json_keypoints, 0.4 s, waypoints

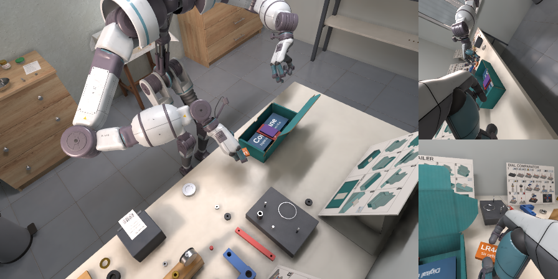R 598 -217 74, 28 36 -89, 84 -55 4, 19, tips 24 30 134, 25 84 136, 9 55 79. L 536 242 133, 53 -4 -85, 2 100 -4, 35, tips 23 -20 140, 23 -96 142, 9 -54 93. Base. Camera 946 -709 907, -47 44 -77, 76 64 -10
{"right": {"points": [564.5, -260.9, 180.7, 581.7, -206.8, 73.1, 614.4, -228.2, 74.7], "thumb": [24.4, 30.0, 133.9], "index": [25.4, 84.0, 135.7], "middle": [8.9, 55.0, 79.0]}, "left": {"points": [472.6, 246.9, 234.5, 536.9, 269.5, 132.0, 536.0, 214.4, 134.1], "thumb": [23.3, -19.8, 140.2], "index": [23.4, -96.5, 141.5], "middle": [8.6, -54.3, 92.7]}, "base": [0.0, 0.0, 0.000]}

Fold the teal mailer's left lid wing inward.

{"right": {"points": [563.2, -168.9, 204.9, 594.0, -123.5, 97.5, 611.5, -139.4, 98.4], "thumb": [24.3, 33.9, 131.9], "index": [26.4, 77.4, 133.3], "middle": [8.9, 55.0, 78.9]}, "left": {"points": [473.3, 247.5, 234.3, 537.6, 270.2, 131.8, 536.7, 214.9, 133.9], "thumb": [23.4, -19.8, 140.2], "index": [23.3, -96.3, 141.4], "middle": [8.7, -54.5, 92.5]}, "base": [-0.1, -0.1, 0.000]}
